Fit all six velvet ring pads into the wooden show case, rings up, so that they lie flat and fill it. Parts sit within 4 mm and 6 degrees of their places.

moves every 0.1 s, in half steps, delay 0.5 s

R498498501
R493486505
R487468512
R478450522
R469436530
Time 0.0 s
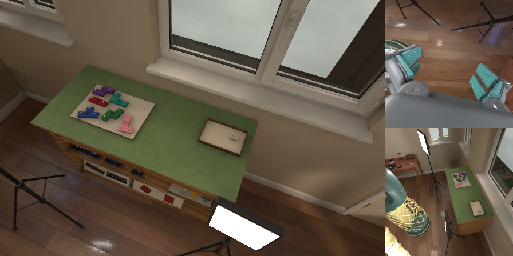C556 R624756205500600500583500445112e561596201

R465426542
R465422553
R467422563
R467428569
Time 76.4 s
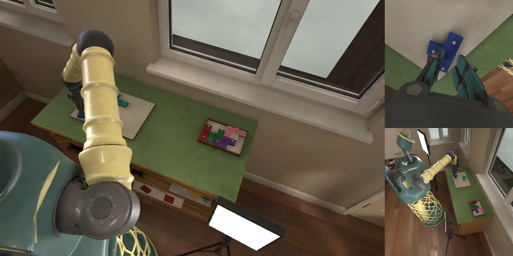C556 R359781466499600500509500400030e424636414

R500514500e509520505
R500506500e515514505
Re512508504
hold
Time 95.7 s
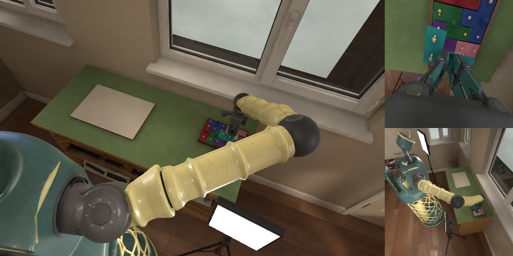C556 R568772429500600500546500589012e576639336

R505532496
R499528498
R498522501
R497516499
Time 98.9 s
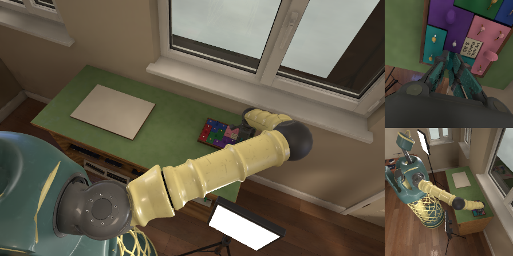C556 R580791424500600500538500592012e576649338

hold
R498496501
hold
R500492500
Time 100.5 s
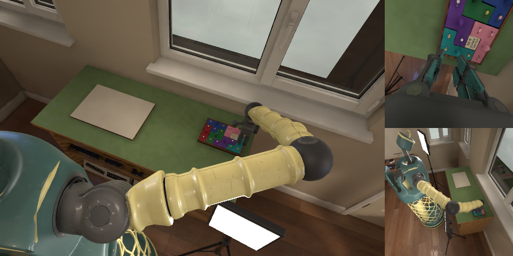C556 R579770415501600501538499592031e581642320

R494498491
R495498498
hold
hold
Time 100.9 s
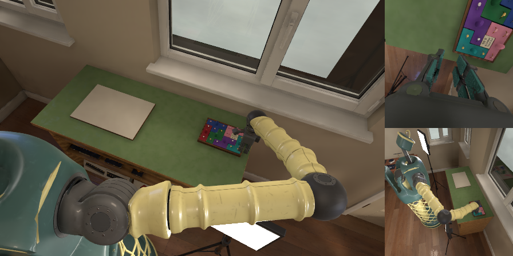C556 R577767401501600501538499592031e585648298

hold
R494498500
R494498500
R494498500
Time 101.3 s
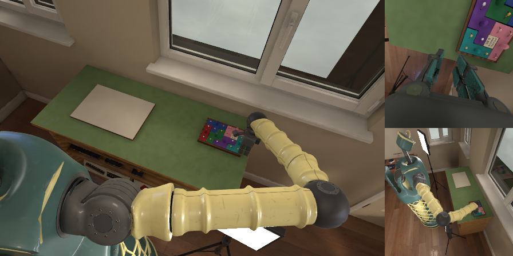C556 R577767399500600500538500592031e585651294

hold
R497500499
hold
hold
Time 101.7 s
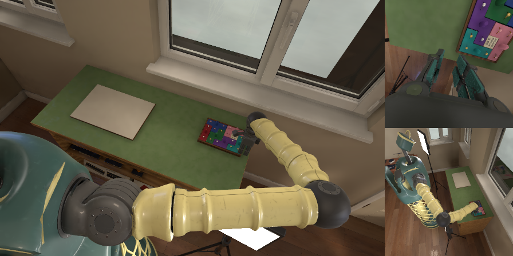C556 R577767399500600500538500592031e585651294

hold
hold
hold
hold
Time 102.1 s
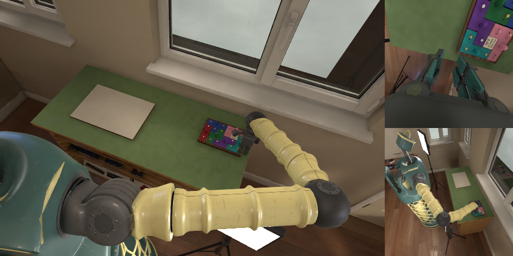C556 R576766399501600500538500592031e585650295

hold
hold
hold
hold
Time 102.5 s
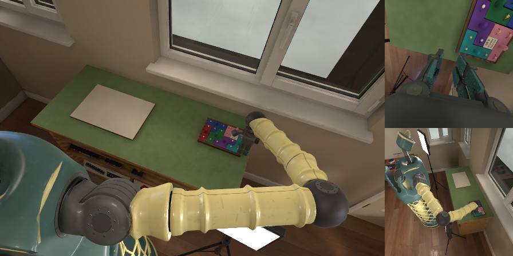C556 R576766399501600500538500592031e585651295

hold
hold
hold
hold
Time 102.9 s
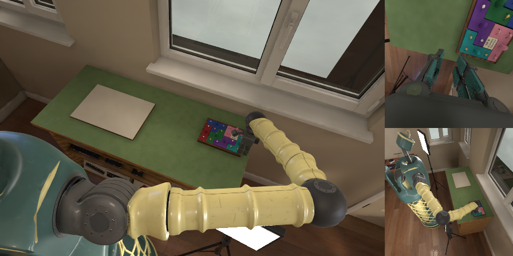C556 R576766399501600500538500592031e585651295

hold
hold
hold
hold
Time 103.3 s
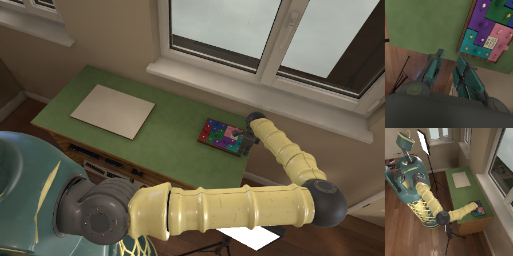C556 R577767399500600500538500592031e585651295

done
